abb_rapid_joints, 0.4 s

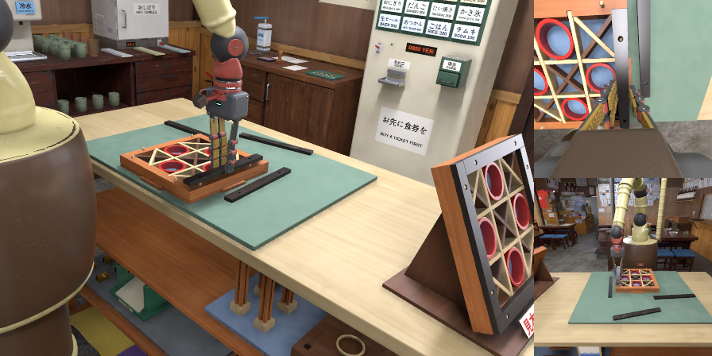R joints 25 8 47 98 1 27 -25, 459 -194 79, 1 0 -100, 0 -100 0, 23. Torso joints 280. Base. Camera -249 -889 507, 71 56 -42, 65 -76 8
MoveAbsJ [24.6,8.0,47.0,97.6,0.6,26.9,-25.4], vmax, fine, tool0;
g_MoveTo 23.0;
Set_torso [279.9];
Set_base [0.0,0.0,0.0];

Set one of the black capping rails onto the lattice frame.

MoveAbsJ [24.6,8.7,47.3,97.3,0.6,26.3,-25.4], vmax, fine, tool0;
g_MoveTo 15.1;
